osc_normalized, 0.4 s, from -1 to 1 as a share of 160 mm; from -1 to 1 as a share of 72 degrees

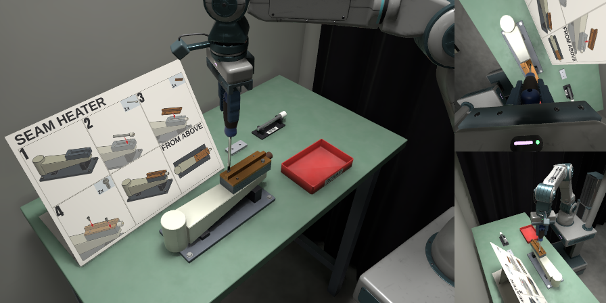R 471 341 274, 0 0 -100, 98 -22 0, 31. Camera -62 712 730, 62 -43 -66, -57 -82 -1

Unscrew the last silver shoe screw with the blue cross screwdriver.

[0.009, 0.000, 0.001, 0.003, 0.005, 0.708, 0.61]
